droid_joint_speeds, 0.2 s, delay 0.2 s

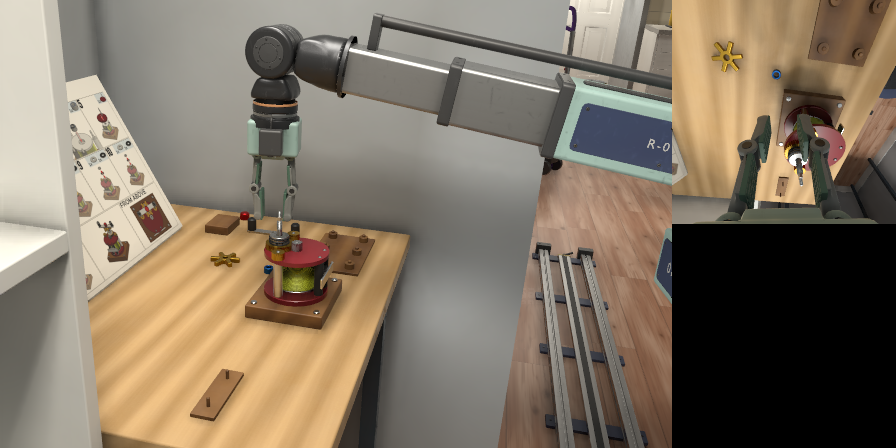R joints 7 98 116 116 2 -98 81, 730 -76 120, 0 3 -100, -100 -4 0, 29. Torso joints 620. Base. Camera 557 847 466, 8 -93 -36, -99 -10 4

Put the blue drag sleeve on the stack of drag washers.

[0.02, -0.17, -0.001, -0.001, -0.02, 0.18, 0.06, 0.70, 0.000, 0.000, 0.000, 0.00]
